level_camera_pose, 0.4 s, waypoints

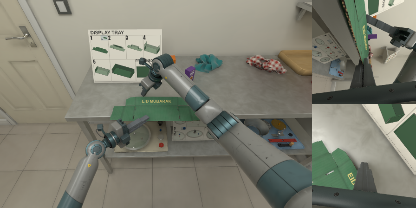R -67 561 623, -37 88 29, 63 0 78, 0. L -48 577 460, 74 8 67, 0 -99 11, 1. Base. Head 0 46. Camera 1451, 0 72 69, 100 0 0
R483640406463588529563500578000 L488644365574508567500401511001 B500500500 E500500

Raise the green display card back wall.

R482642406463588529563500578000 L487648365573500568500400501000
